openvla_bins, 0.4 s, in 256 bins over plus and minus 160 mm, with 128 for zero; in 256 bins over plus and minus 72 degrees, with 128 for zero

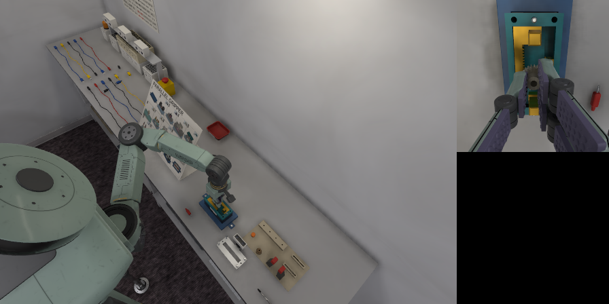R -41 201 1083, -3 59 81, -76 51 -40, 10. Base. Camera 1094, 3 -59 -81

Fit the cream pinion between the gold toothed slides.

128 135 138 128 128 128 0 128 128 128
